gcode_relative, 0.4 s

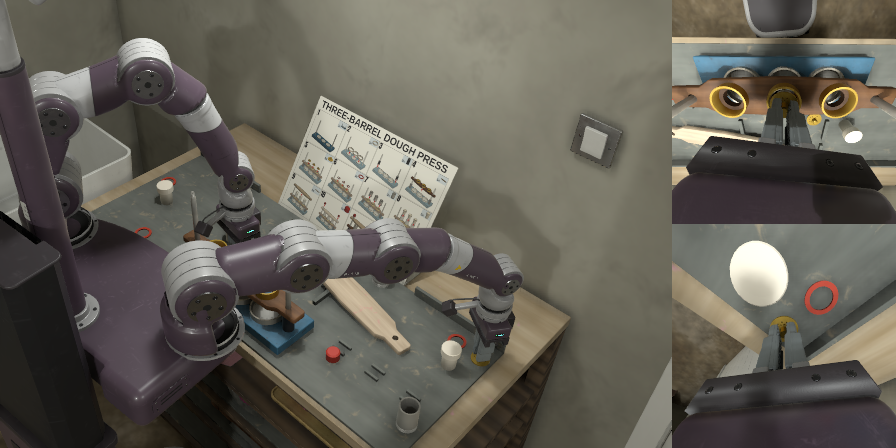R 534 -492 32, 0 0 -100, 64 77 0, 10. L 333 0 144, -1 0 -100, 26 97 0, 10. Base. Camera -467 -836 1226, 61 45 -65, 62 -78 4

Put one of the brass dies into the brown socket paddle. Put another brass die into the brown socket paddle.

T1 G91 G1 X0.0 Y0.0 Z0.0 A0.0 B0.0 C0.0 S7.9
T2 G91 G1 X-0.4 Y0.4 Z-11.3 A0.0 B0.0 C0.0 S7.4
